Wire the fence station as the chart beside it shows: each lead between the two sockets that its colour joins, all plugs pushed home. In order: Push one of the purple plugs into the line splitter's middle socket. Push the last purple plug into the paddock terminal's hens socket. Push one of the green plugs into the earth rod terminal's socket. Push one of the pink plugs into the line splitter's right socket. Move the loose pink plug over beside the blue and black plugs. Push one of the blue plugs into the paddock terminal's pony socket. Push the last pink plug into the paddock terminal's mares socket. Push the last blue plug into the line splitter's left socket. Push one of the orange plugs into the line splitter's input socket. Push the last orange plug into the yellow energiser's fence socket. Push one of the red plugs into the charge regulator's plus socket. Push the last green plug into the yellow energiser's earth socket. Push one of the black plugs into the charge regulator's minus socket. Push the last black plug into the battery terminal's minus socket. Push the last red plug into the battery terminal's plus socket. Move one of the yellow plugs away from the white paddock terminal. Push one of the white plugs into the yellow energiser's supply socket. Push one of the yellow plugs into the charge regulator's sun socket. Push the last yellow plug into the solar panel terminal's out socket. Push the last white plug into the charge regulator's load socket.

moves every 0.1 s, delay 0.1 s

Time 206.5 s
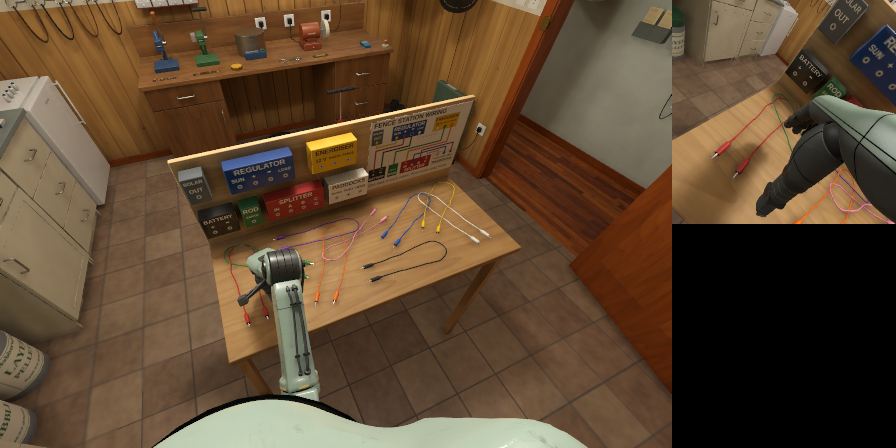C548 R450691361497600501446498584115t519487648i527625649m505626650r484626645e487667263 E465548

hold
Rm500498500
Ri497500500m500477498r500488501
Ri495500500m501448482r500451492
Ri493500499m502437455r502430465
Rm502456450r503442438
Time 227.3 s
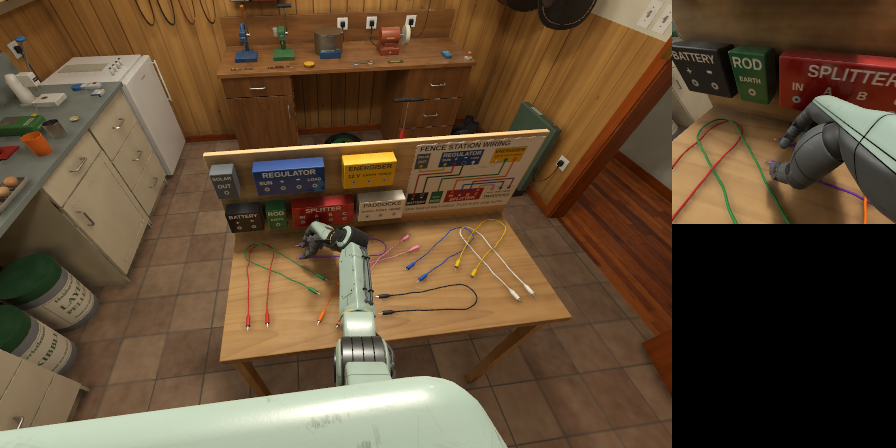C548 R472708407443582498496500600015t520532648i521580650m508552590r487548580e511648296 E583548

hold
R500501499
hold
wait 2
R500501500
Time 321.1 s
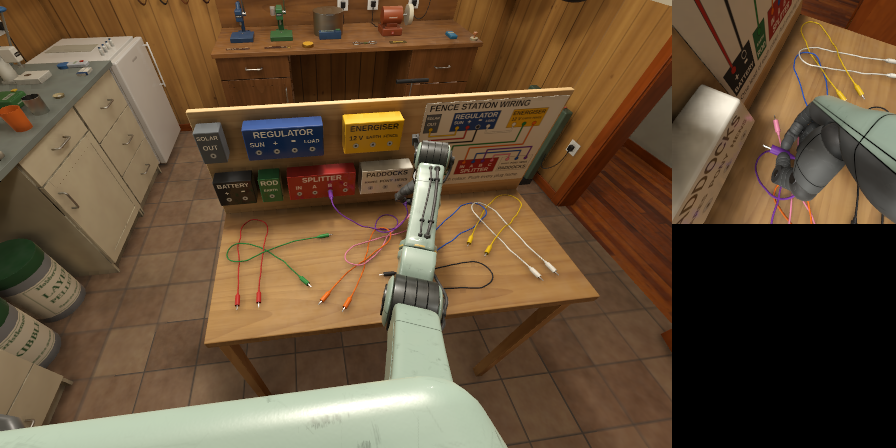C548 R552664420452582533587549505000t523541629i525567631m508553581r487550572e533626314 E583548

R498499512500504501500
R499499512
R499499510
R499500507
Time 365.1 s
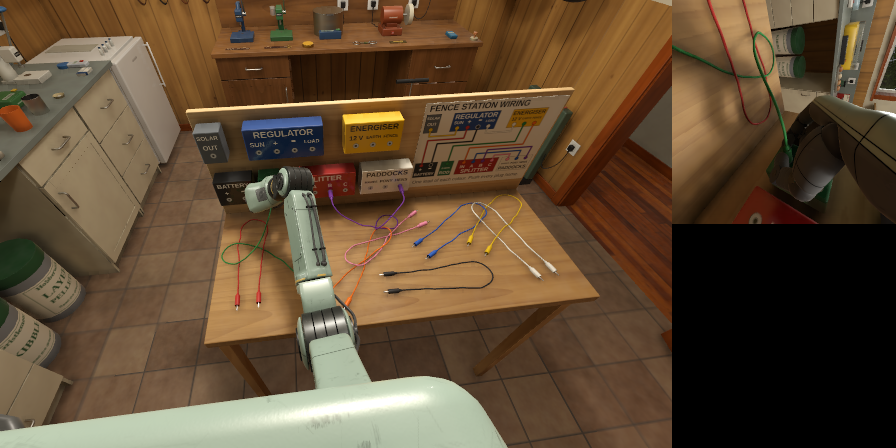C548 R454663422505569573402518490004t524539629i524570631m508554576r487552567e494638305 E583548

Rt498495500i499506500m500498509r500499506
Rt499500499m500499509r500499507
Rm499500506r500499506
Rt500502499m499501504r500498505
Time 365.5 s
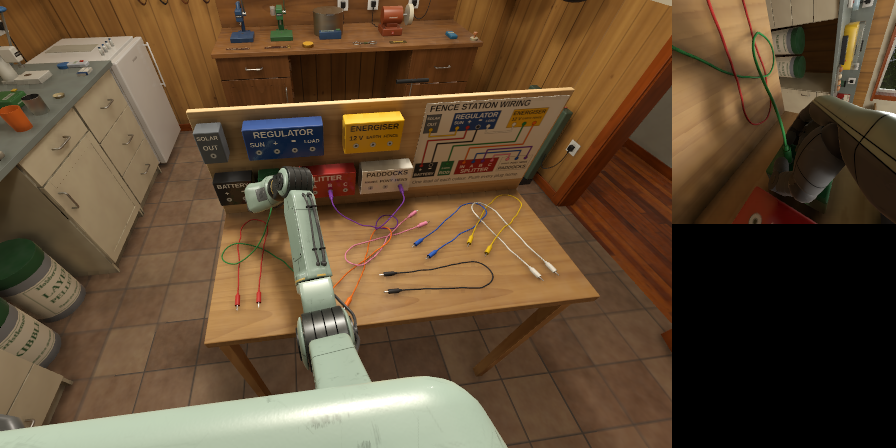C548 R454663422505569572402518490011t523534629i523577631m508552586r487550576e494638305 E583548

hold
hold
R499497498m500500501r500500501
R498493495
R499487490
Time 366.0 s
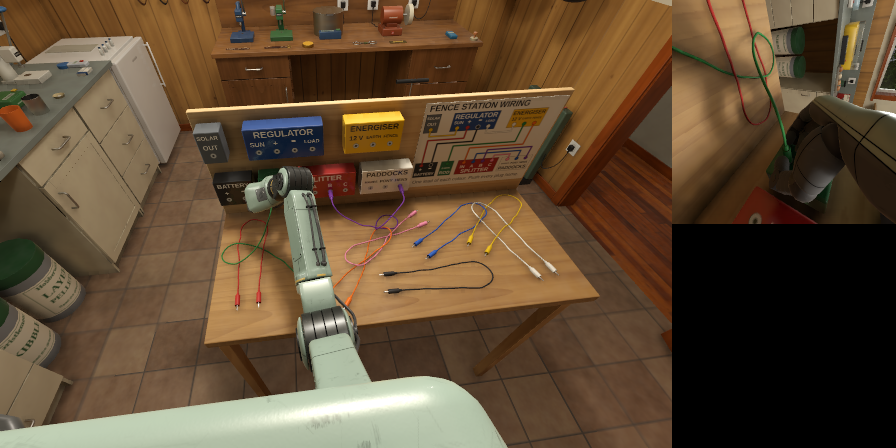C548 R453663422505569572402518490011t523535629i523577631m508553589r487548579e494638305 E583548

R501483485
R507484477
R514486470
R522489468
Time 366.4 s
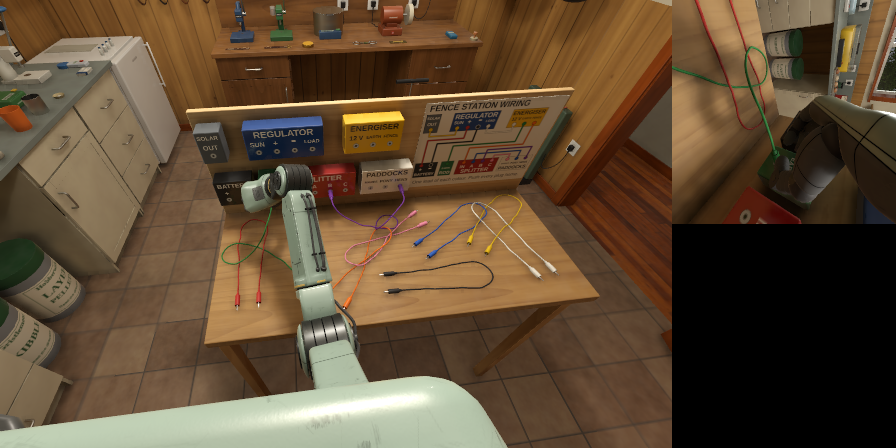C548 R454657415505569573402518490010t523535628i523577631m508552589r487548580e495641302 E583548

R528493470
R532497473499502501500
R534499476499505502500
R535500480498509502500
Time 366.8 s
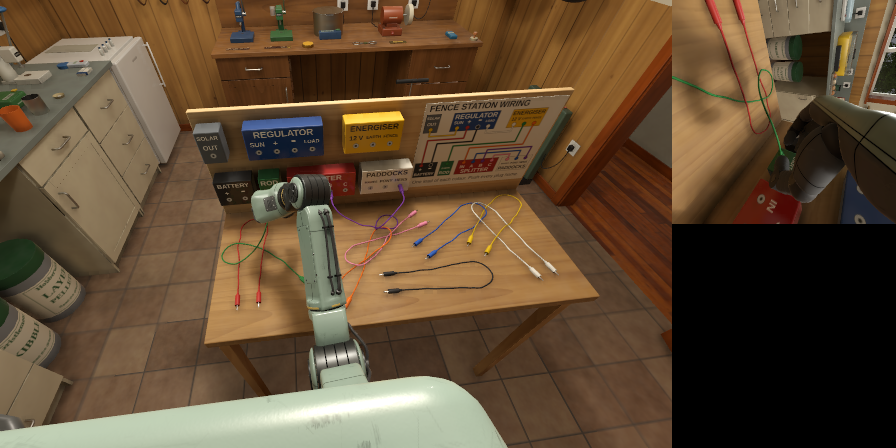C548 R465653401505568573402517491010t523535628i523577631m508552589r487548580e500649293 E583548

R533500483497512503500
R530500487497514503500
R527500491497515503500
R525500493497515504500
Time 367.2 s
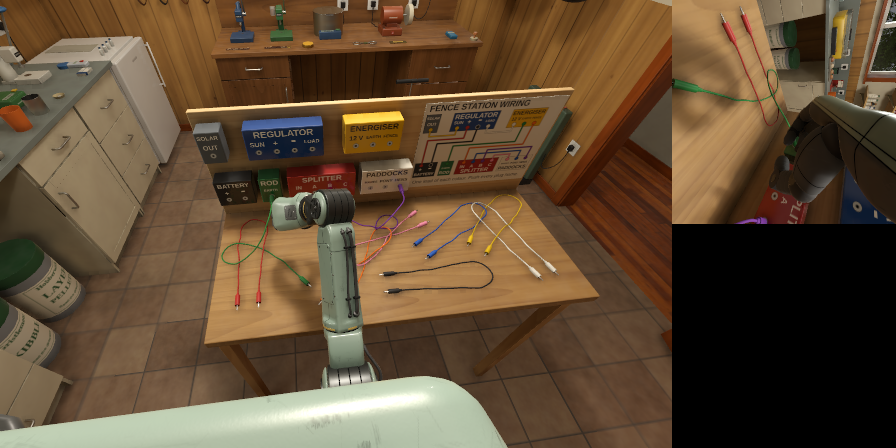C548 R479653393513571569401512507010t523535628i523577631m508552589r487548580e505655286 E583548

R524500493498514504500
R525500495498514504500
R525500496497514504500
R525500498497515503500
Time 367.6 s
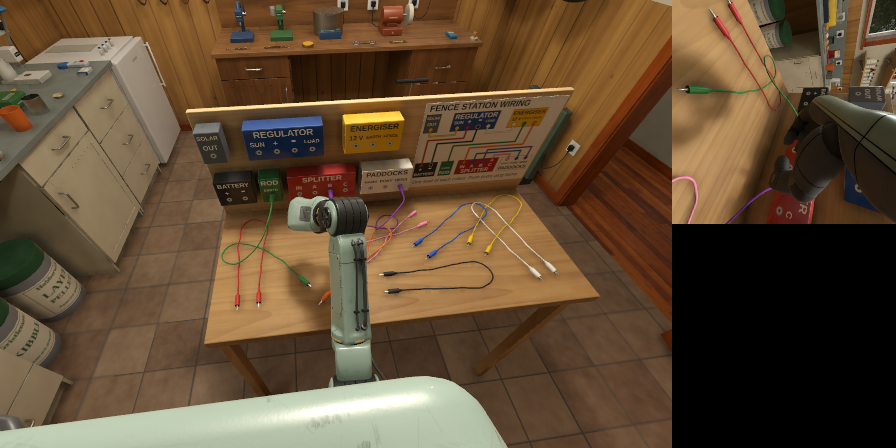C548 R491653389523575563404506528010t523535628i523577631m508552589r487548580e508657282 E583548

R526500499498514503500
R528500501498514504500
R531500502497514504500
R533501504497514504500
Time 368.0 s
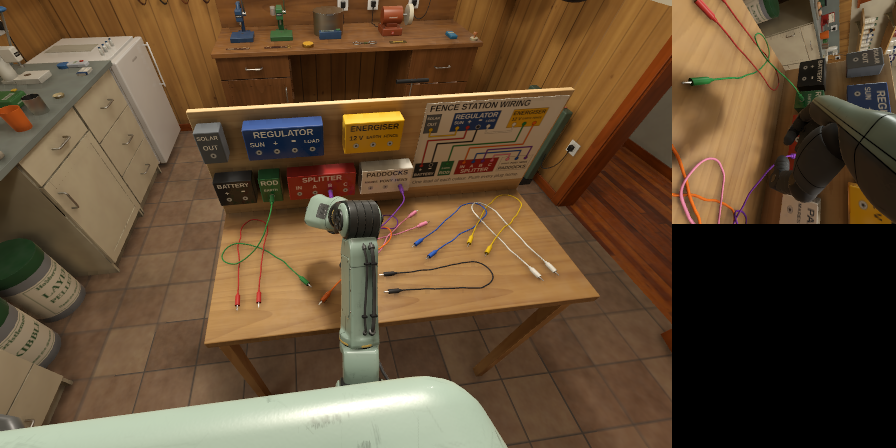C548 R503653388531579554412502548010t523535628i523577631m508552589r487548580e510658281 E583548

R536502506498514504500
R537503508498514504500
R538504510498514504500
R538505512498514503500
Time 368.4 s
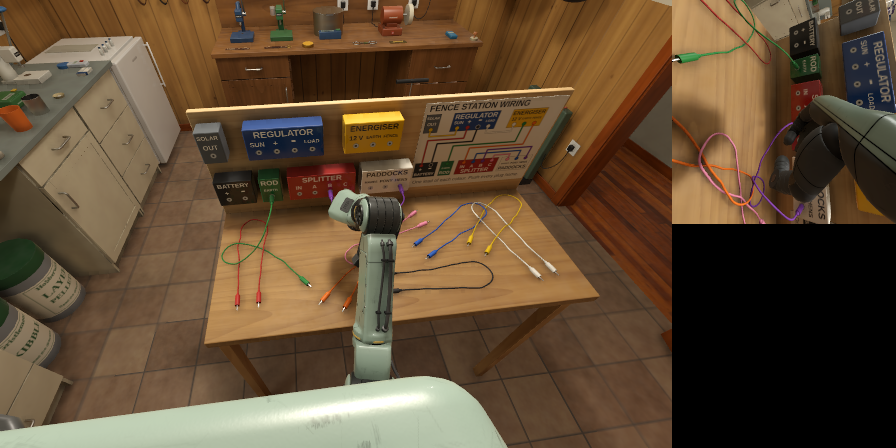C548 R518655389536583543424498566010t523535628i523577631m508552589r487548580e515657282 E583548

R539506514498514503500
R539507515498513503500
R537507515498513503500
R534506515498512503500
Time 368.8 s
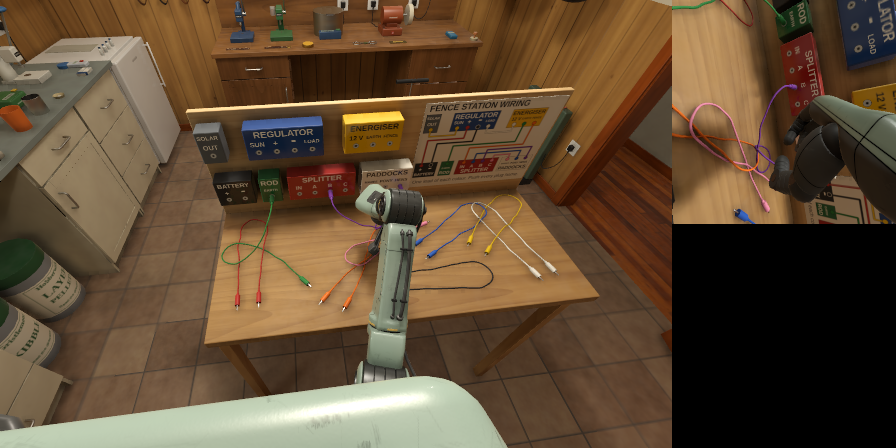C548 R536658394538587532440497580010t523535628i523577631m508552589r487548580e520654287 E583548

R530506515499510502500
R524505513499508502500
R519503509499506501500
R512501506500504500500
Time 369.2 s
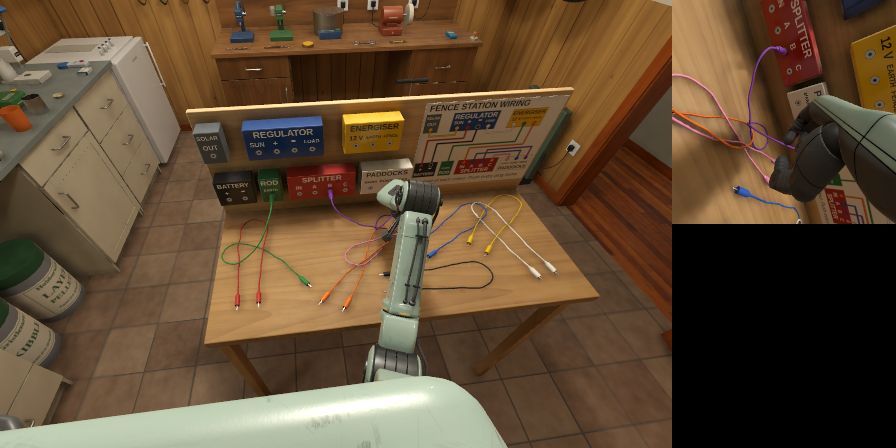C548 R549661400539589523454497589010t523535628i523577631m508552589r487548580e525649292 E583548

R506501504
R503500502501501500500
R501500500
R500500499500500500500
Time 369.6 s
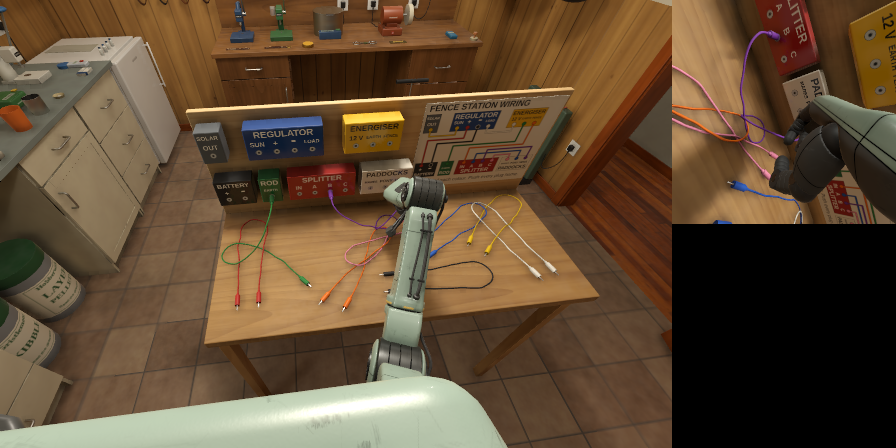C548 R553661402539589522457497590010t523535628i523577631m508552589r487548580e526648293 E583548

R500500500
B501500500
B509500500
B522500500
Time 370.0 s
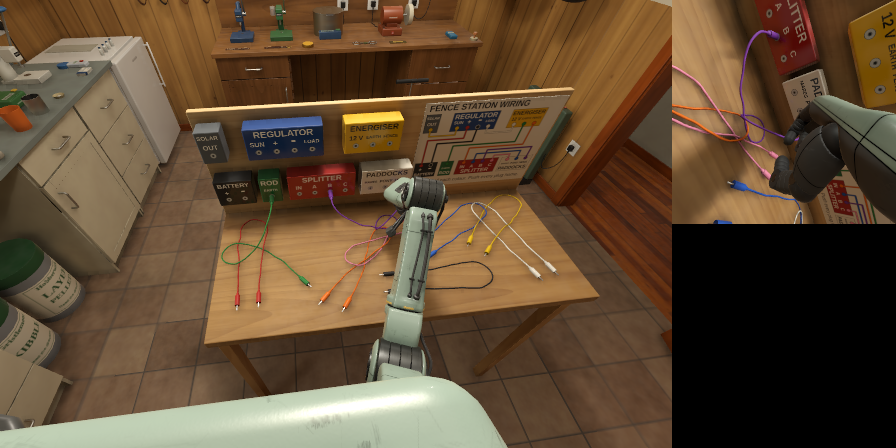C548 R553661401539589521457497590010t523535628i523577631m508552589r487548580e526648293 E583548

B535500500
B541500499
B540500499
B531500500
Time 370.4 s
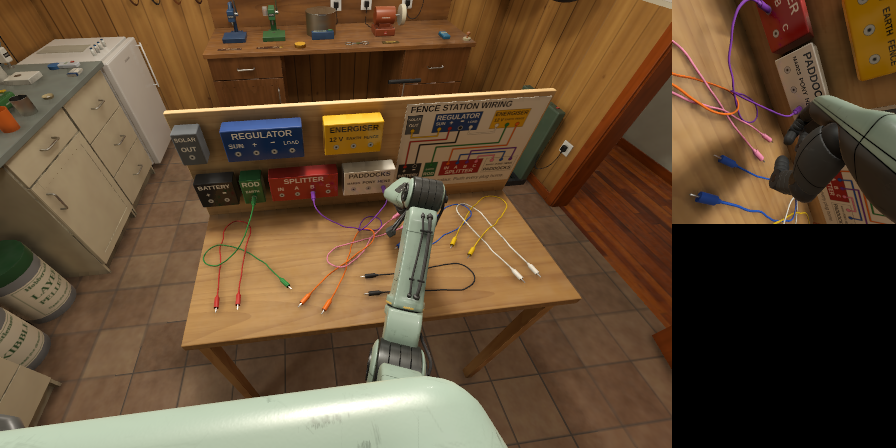C548 R552661401539589521458497590010t523535628i523577631m508552589r487548580e523648293 E583548

B517500500
hold
hold
hold
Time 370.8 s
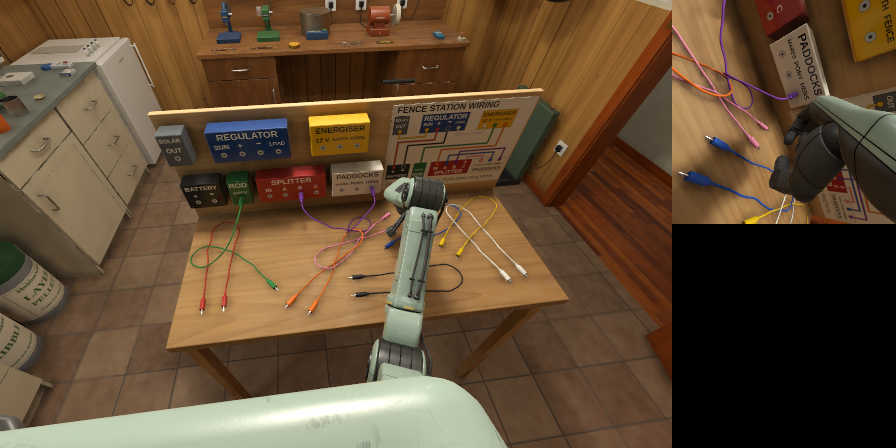C548 R553661401539589521457497590010t523535628i523577631m508552589r487548580e526648293 E583548

hold
hold
R500503500
R499509500e500509500
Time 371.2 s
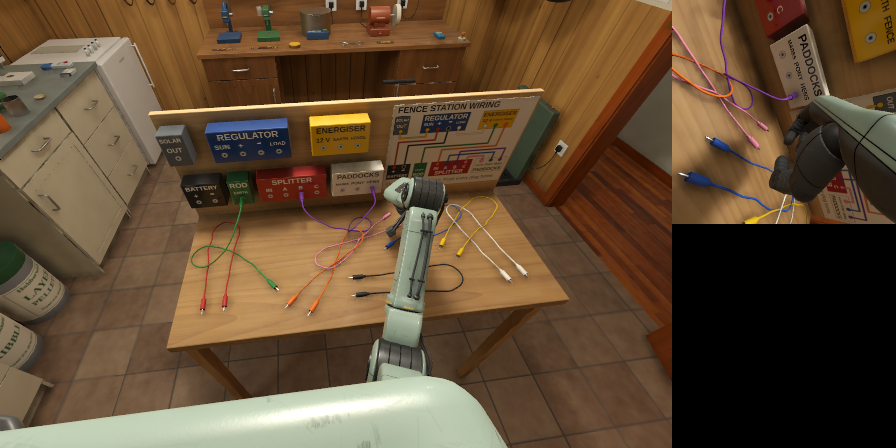C548 R552661401539589522457497590010t523535628i523577631m508552589r487548580e526648293 E583548

R499517500e500518500
R500523500e500522499
R501524500e500522498
R500522499e500521499
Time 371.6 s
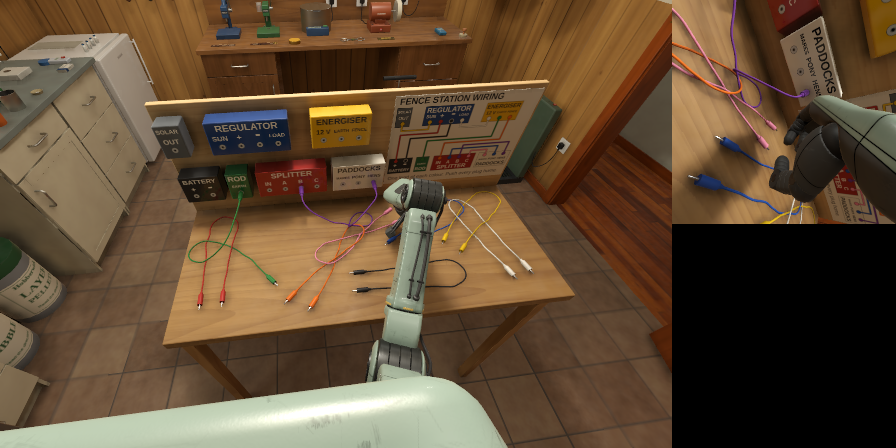C548 R552663402539589521457497590010t523535628i523577631m508552589r487548580e526647293 E583548

R500517499e500520501
R500510500e501515503
hold
hold
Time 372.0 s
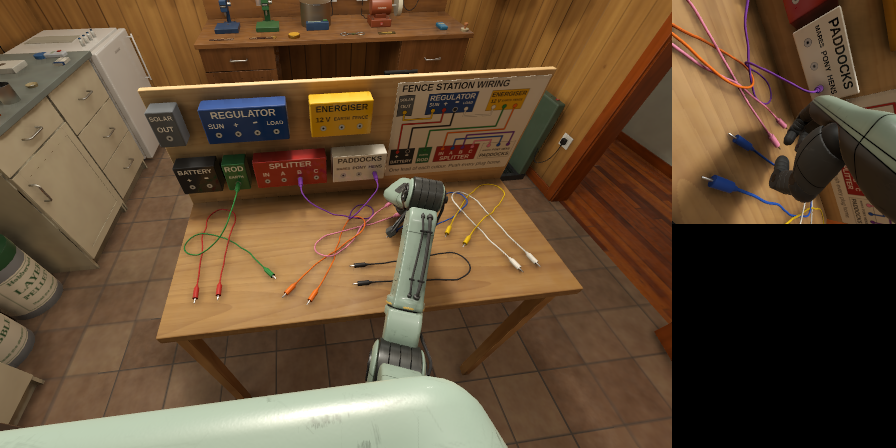C548 R553661401539589522457497590010t523535628i523577631m508552589r487548580e526648293 E583548

hold
hold
hold
R500501502
R499501503
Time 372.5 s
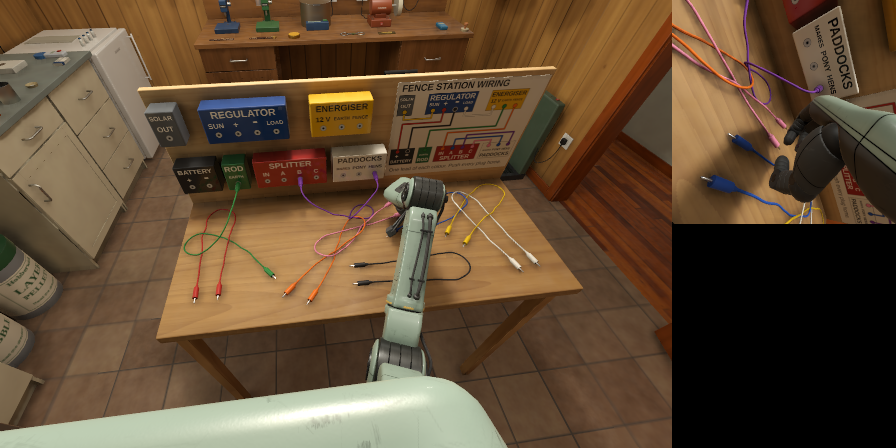C548 R553661402539589521457497590010t523535628i523577631m508552589r487548580e526648293 E583548

R498502506501500499500
R498504509
R498506513500500498500
R497507516501500498500
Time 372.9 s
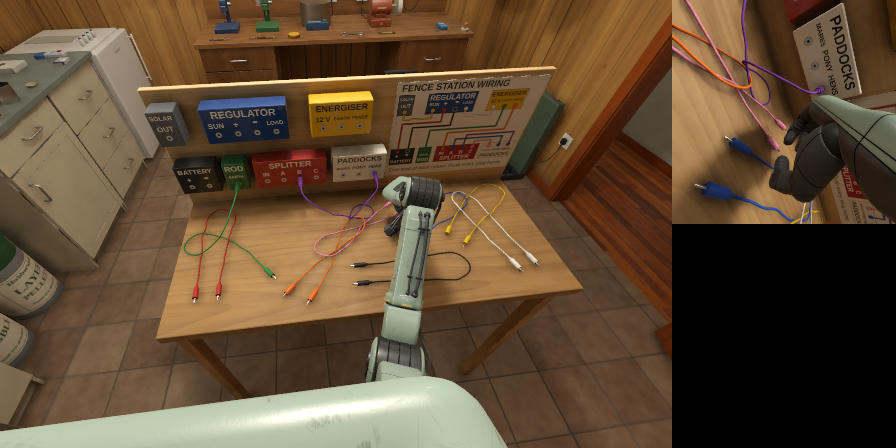C548 R552662404540589522458497590010t523535628i523577631m508552589r487548580e526647295 E583548

R497509516501500498500
R498511514501500498500
R498513510
R498515506501500499500
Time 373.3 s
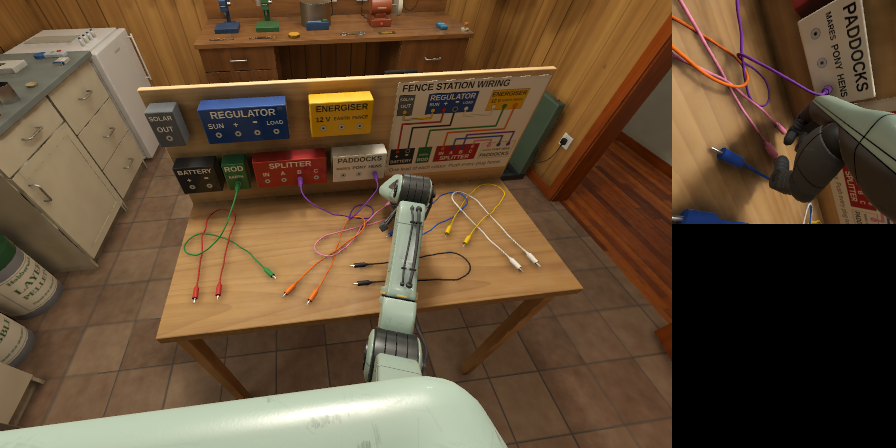C548 R552666411543588522458498591010t523535628i523577631m508552589r487548580e525645298 E583548

R499514503
R500512501
R500510500501500500500
R500508499
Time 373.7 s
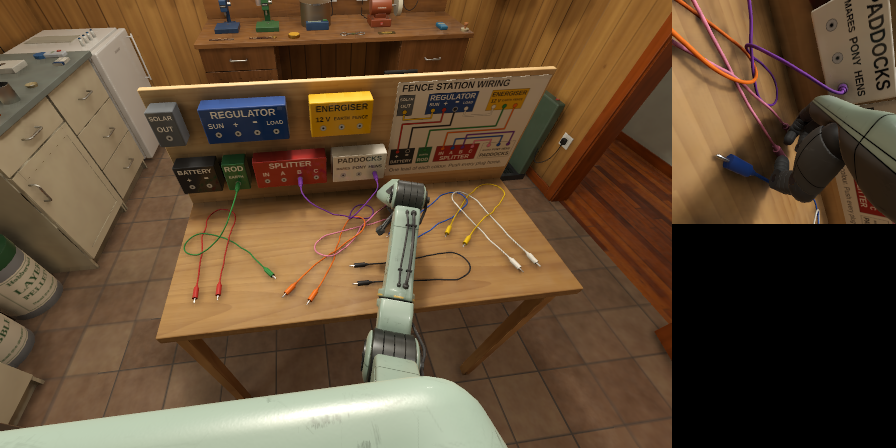C548 R551672413544587523458498591010t523535628i523577631m508552589r487548580e524646297 E583548

R500506499
R500505499
hold
Ri500501501
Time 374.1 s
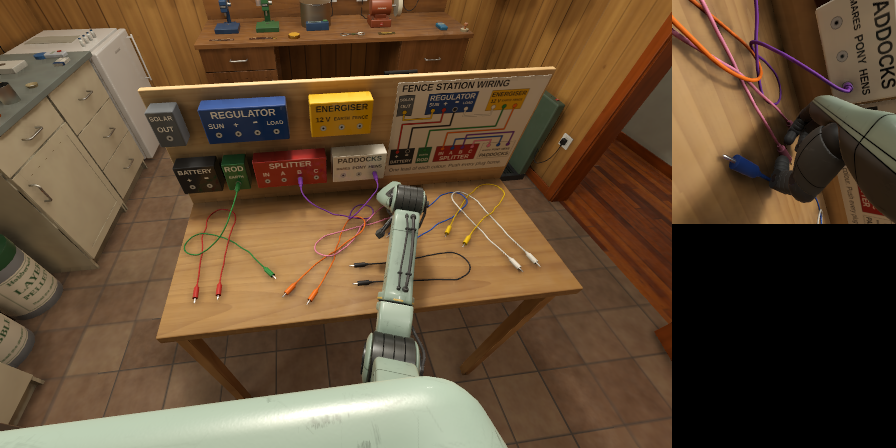C548 R551674414544587524458496591010t523535628i523577630m508552589r487548580e524647296 E583548

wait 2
Rt499503501i500497501
R500505500t500504501i501496501
Rt500504500
Ri500495501
